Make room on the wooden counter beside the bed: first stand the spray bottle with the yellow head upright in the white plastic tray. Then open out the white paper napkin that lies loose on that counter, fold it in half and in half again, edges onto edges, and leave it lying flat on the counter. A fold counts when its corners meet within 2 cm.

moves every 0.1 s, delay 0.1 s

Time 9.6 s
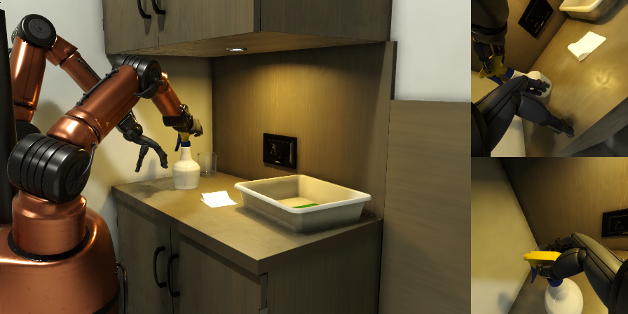C510 R453544629454542578586500551042t514518604i518575607m503572605r490578602e439498510 L430570591500600500420500440081t513510603i518411604m503411605r489410602e359470555

Rt499498500i500500499m500495500r500495500
Rt500497500i500496500m500495500r500495500
Ri500495500m500495500r500495500
Rt500498500i500495500m500495500r500495500
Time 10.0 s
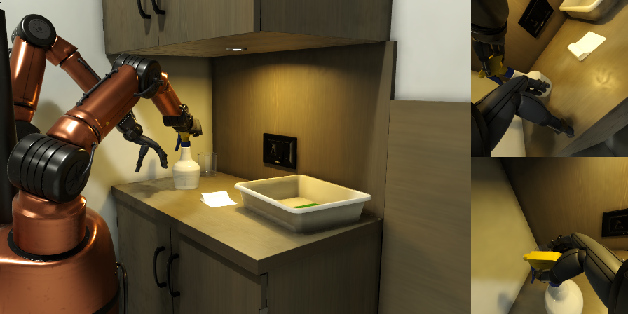C510 R453544629454542578586500551046t512514604i518578605m504566605r490572602e439498510 L430570591500600500420500440081t513510603i518411604m503411605r489410602e359470555

Rt500499500i500496500m500495500r500495500
Rt500499500i500495500m500495500r500495500
Ri500495500m500496500r500495500
Ri500495500m500495500r500495500
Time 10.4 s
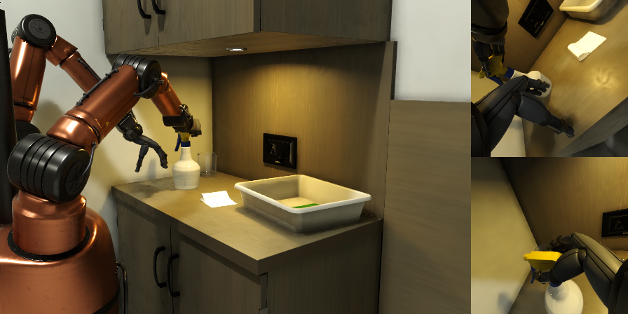C510 R453544629454542578586500551042t512512604i518572605m504560605r490566602e439498510 L430570591500600500420500440081t513510603i518411604m503411605r489410602e359470555

Ri500495500m500496500r500495500
Ri500495500m500496500r500495500
Ri500495500m500495500r500495500
Ri500495500r500495500
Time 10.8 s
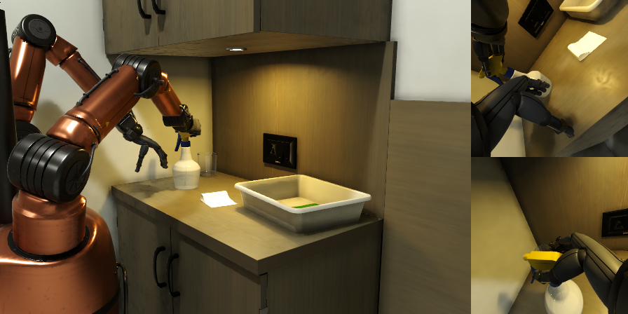C510 R453544629454542578586500551037t513512604i517566605m504555605r490560602e439498510 L430570591500600500420500440081t513510603i518411604m503411605r489410602e359470555

Ri500495500m500498500r500495500
Ri500495500m500501500r500495500
Ri500495500r500495500
Ri500495500r500495500
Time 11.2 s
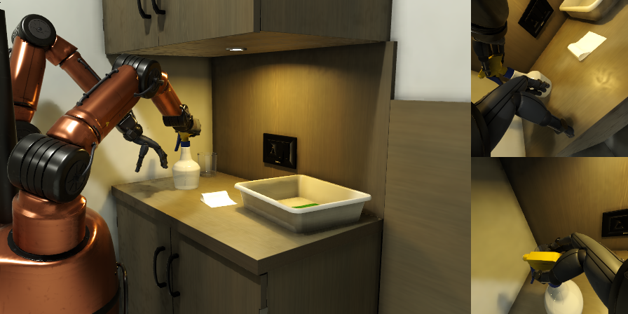C510 R453544629454542578586500551033t513512604i517560605m504554605r490554602e439498510 L430570591500600500420500440081t513510603i518411604m503411605r489410602e359470555

Ri500495500r500500499
Ri500495500r500501500
Ri500495500
Ri500494500
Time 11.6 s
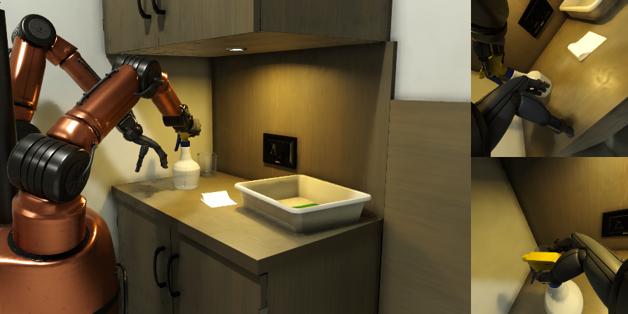C510 R453544629454542578586500551030t513512604i517554605m504555605r490554602e439498510 L430570591500600500420500440081t513510603i518411604m503411605r489410602e359470555

Ri500494500
Ri500494500
Rt500511499i500496498m500497499r500498499
Rt502524495i500490495m500494497r500497499
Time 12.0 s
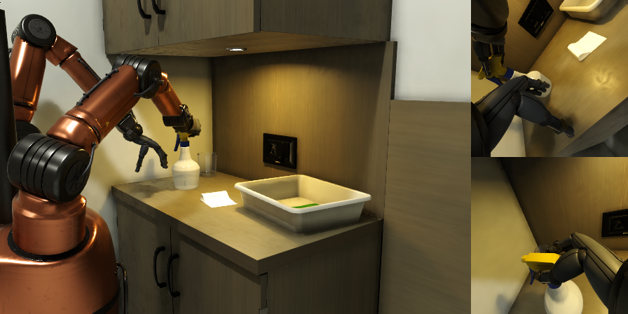C510 R453544629454542578586500551027t513512604i517549606m504555605r490554602e439498510 L430570591500600500420500440081t513510603i518411604m503411605r489410602e359470555

Rt503536488i499484491m500490496r500495498
Rt504536484i499480489m500490496r500495498
Rt504534485i498478488r500494498
Rt505535484i498475487m501489496
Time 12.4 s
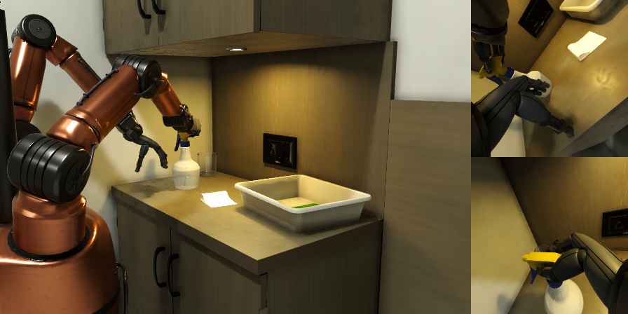C510 R453544629454542578586500551015t512521603i517548605m503550604r489552601e439498510 L430570591500600500420500440081t513510603i518411604m503411605r489410602e359470555

hold
hold
Rt504537482m500491496r501496499
hold
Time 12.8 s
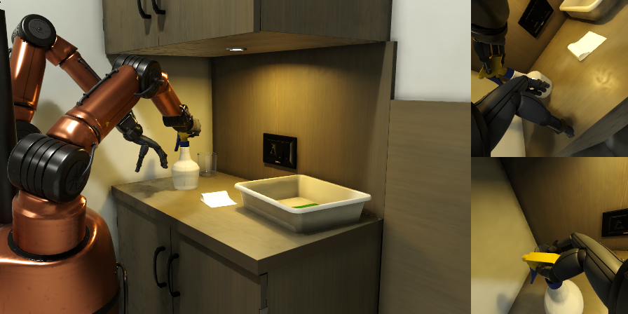C510 R453544629454542578586500551015t513520604i518547605m504548604r489550601e439498510 L430570591500600500420500440081t513510603i518411604m503411605r489410602e359470555

hold
hold
R500498499
hold
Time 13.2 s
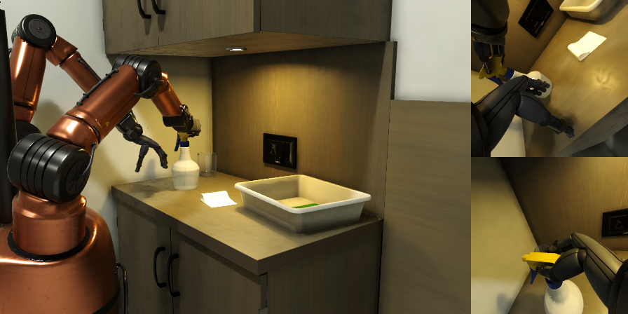C510 R453544629454542578586500551015t513520604i518547605m504549604r490550601e439498510 L430570591500600500420500440081t513510603i518411604m503411605r489410602e359470555

hold
R500498500
hold
hold
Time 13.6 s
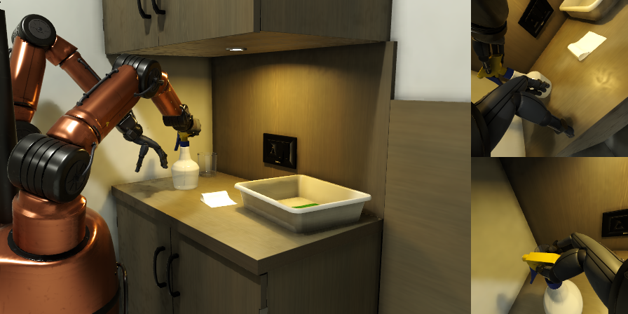C510 R453544629454542578586500551015t513521604i518547605m504549604r490550602e439498510 L430570591500600500420500440081t513510603i518411604m503411605r489410602e359470555

R504484496
R509471492
R521469482
R531478473
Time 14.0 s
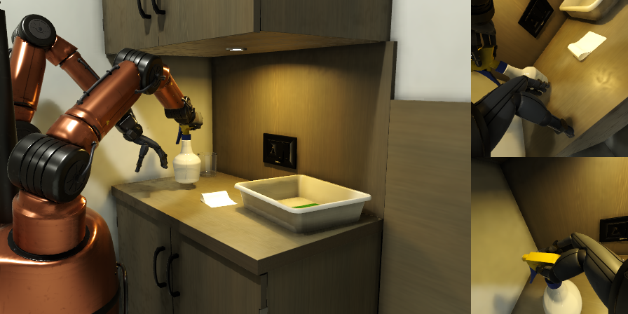C510 R456536627454542578586500551015t513521604i518547605m504549604r490550602e441495507 L430570591500600500420500440081t513510603i518411604m503411605r489410602e359470555

R537481468
R538482466
R539482466
R540483467
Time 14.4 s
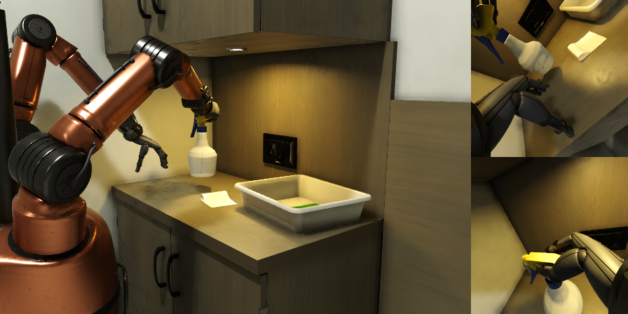C510 R472528613454542578586500551015t513521604i518547605m504549604r490550602e454490494 L430570591500600500420500440081t513510603i518411604m503411605r489410602e359470555

R540485468
R540487468
R540489468e532519466
R542491466e531522466
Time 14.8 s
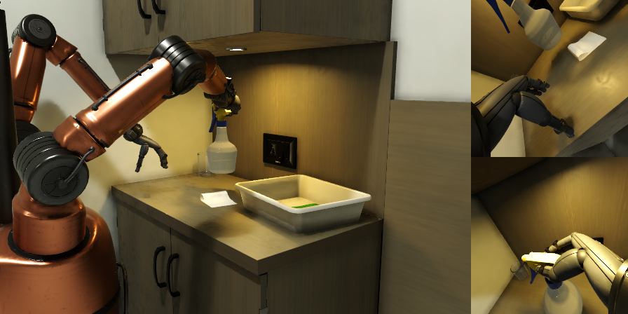C510 R489523599454542578586500551015t513521604i518547605m504549604r490550602e468493479 L430570591500600500420500440081t513510603i518411604m503411605r489410602e359470555

R543495466
R540496468
R539497468
R539496467
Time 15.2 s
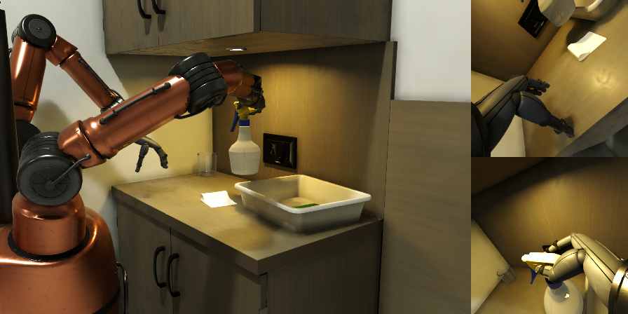C510 R508521585454542578586500551015t512521604i518547605m504549604r490550602e479502465 L430570591500600500420500440081t513510603i518411604m503411605r489410602e359470555

R540498466
R541501467
R539506469
R532510474
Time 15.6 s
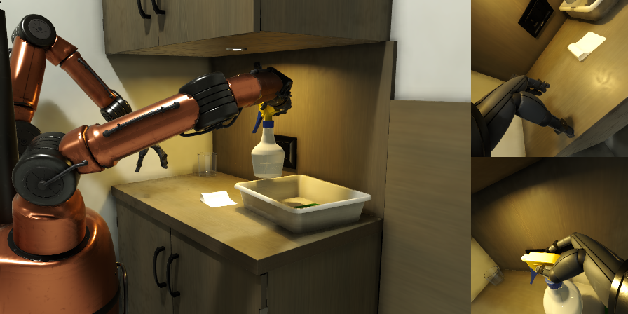C510 R526521571454542578586500551015t512521604i518547605m504549604r490550602e485511457 L430570591500600500420500440081t513510603i518411604m503411605r489410602e359470555

R519508484
R506502495
hold
hold
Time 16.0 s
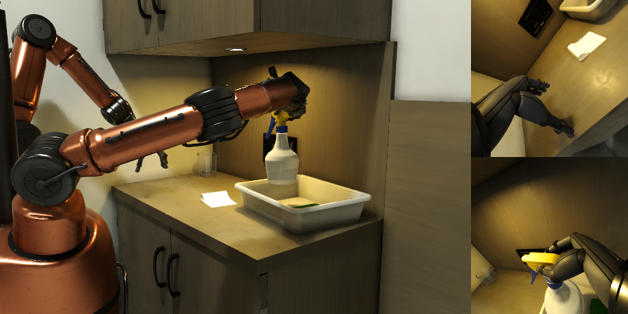C510 R533524565454542578586500551015t512521604i518547605m504549604r490550601e487516455 L430570591500600500420500440081t513510603i518411604m503411605r489410602e359470555

Rt506537483m500490495
hold
hold
hold
